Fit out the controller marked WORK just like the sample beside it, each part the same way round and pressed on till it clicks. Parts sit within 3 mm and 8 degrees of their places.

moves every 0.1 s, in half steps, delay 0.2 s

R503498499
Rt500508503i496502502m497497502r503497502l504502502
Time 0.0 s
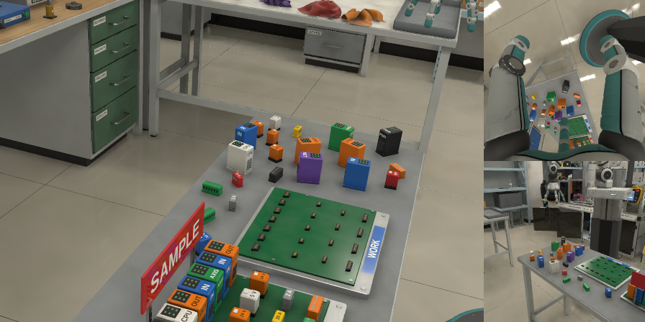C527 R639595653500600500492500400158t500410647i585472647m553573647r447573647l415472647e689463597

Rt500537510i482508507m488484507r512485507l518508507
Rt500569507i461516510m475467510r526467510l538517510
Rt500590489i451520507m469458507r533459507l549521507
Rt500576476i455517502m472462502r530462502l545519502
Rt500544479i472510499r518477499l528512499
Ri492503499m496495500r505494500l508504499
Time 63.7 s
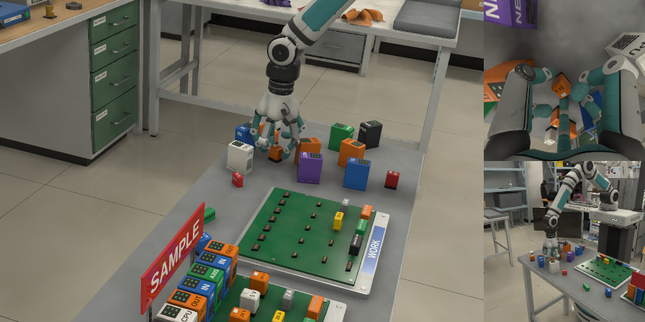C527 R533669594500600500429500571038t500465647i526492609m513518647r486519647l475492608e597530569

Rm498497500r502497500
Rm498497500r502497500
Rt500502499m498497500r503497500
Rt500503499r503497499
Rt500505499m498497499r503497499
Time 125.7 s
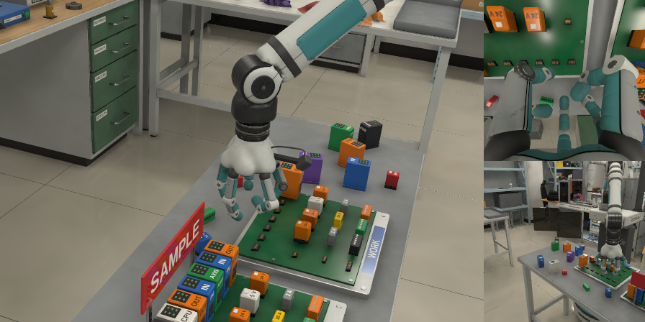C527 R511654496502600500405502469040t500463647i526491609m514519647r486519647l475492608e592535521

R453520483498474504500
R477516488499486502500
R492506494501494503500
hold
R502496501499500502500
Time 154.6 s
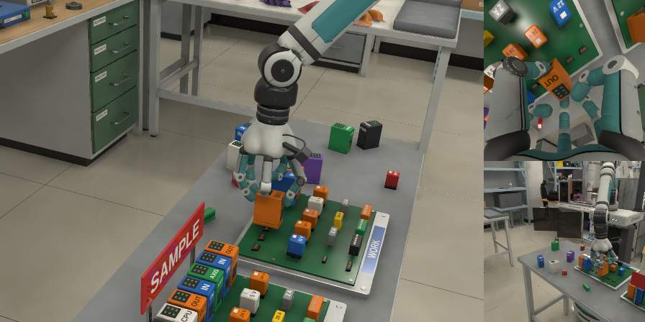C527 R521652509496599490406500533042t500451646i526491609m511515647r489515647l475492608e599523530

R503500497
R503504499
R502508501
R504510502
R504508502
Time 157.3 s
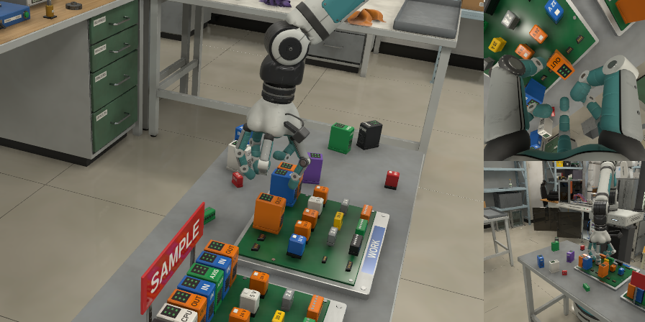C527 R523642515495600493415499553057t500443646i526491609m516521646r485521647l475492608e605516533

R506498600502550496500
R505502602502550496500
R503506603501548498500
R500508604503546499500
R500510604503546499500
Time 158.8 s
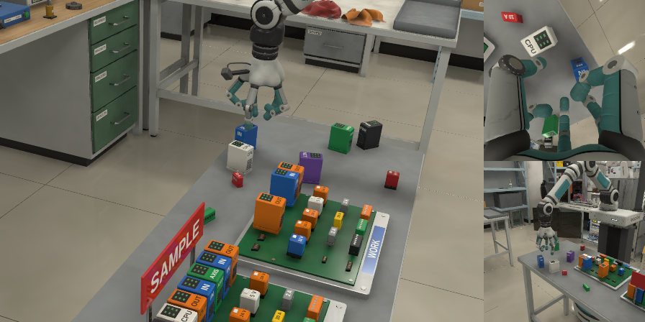C527 R521649598499600500543500590057t500443646i526491609m516521646r485522647l475492608e599527568

R494512515502518501500
R498506504502508501500
hold
hold
R499518502
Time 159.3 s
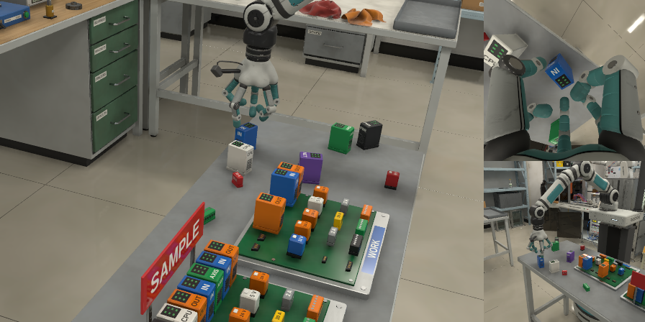C527 R519654606500600500564500577057t500443646i526491609m516521646r485522647l475492608e596534573

R498536504
R498536504
R501522503
R503510499
R503502499
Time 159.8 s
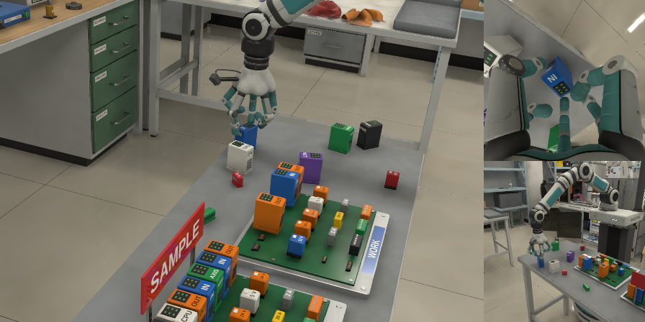C527 R518660607500600500564500577057t500443646i526491609m516521646r485522647l475492608e594537574

hold
hold
Rt500508500m498497500r502497500
hold
Rm498497500r502497500
Rm498497500r502497500
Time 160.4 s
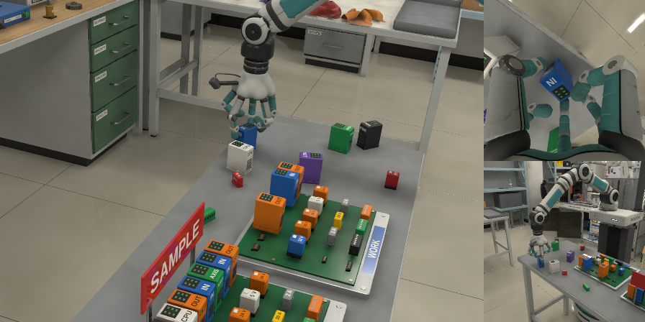C527 R518661607500600500564500577056t500444647i526491609m515521646r485521647l475492608e594538574

Rt500501500m498497500r502497500
Rm498497500r502496500
Rm498497500r502497500
Rt500501500r502496499
Rt500502500m497496499r503495499
Rt500503500m497496499r504495498
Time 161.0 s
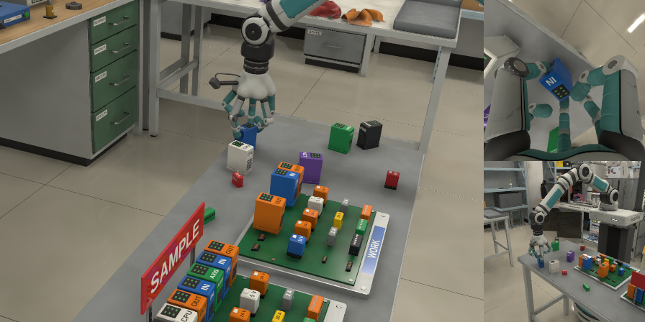C527 R518661607500600500564500577044t500450647i526491609m512516647r488516647l475492608e594538574

Rt500505499m497496499
Rt500506499r503496497
Rt500508499m498497498r501497498
R502496501
R504490500
R509476499500496500500
R516462494500490500500
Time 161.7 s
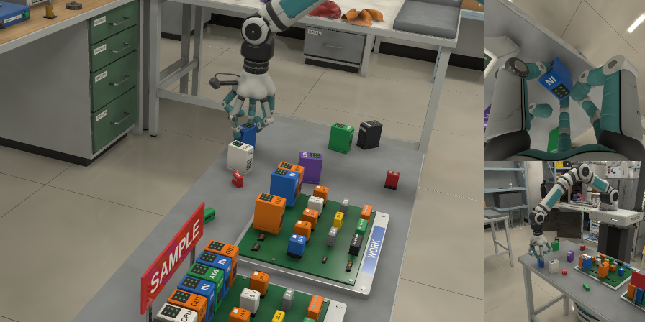C527 R518661607500600500564500577041t500451647i526491609m510515647r489515647l475492608e594538574

R530446476500474500500
R538434455500456500500
R539436438500448500500
R533444425498446499500
R528452418498444499500
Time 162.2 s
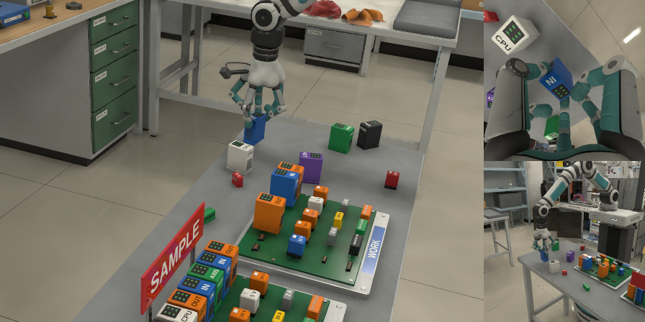C527 R524650601500600500548500588041t500451647i526491609m510515647r489516647l475492608e600527569

R523458414500444500500
R519464408500444500500
R514468404498444499500
R510474404498446499500
R508478404498446499500
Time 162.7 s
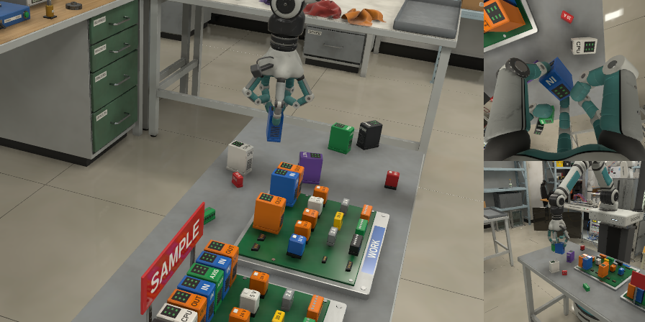C527 R531637578499600501496499600041t500451647i526491609m510515647r489516647l475492608e610513557

R504482402498446499500
R500484400498448499500
R498490402500448500500
R493494402500446500500
R489498402498446499500
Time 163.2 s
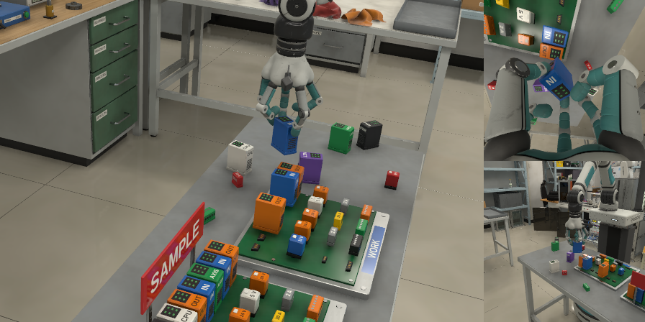C527 R532632550500600500446500584041t500451647i526491609m510515647r489516647l475492608e614509546

R485504405498448499500
R483510417498452499500
R481514431498460499500
R486514455497474501500
R492512477499486502500
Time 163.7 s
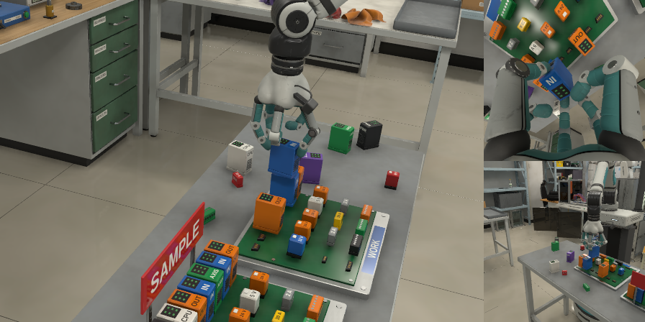C527 R528633524500600500412500547041t500451647i526491609m510515647r489516647l475492608e610512535

R497506492
hold
hold
hold
hold
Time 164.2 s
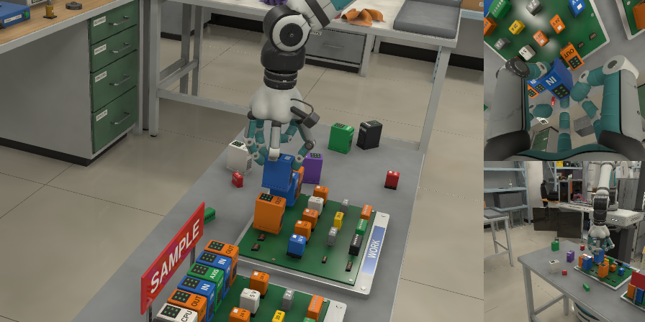C527 R525636517500600500406500535041t500451647i526491609m510515647r489516647l475492608e607515532

hold
hold
R504496502
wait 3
R501500503
R504506502500498500500
R504518502
R502532501
R502544501
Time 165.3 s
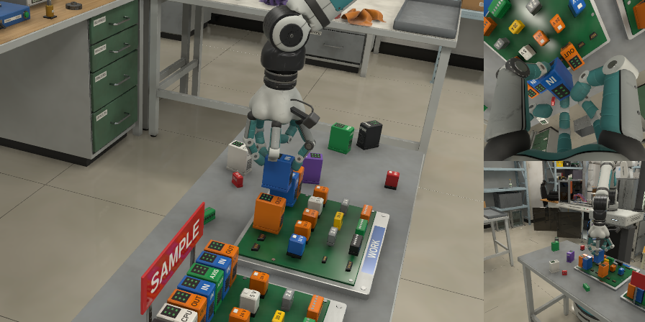C527 R525637517500600500406500534041t500451647i526491609m510515647r489516647l475492608e607515532

R502552501
R504550502
R504542502
R504528502
R502516501
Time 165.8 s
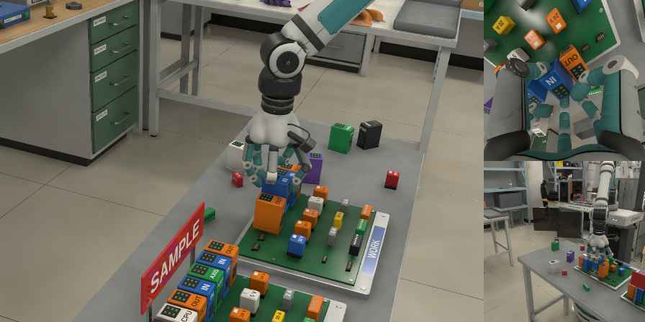C527 R525650517500600500406500534041t500451647i526491609m510515647r489516647l475492608e601521531

R502508501
R504506502
hold
hold
hold
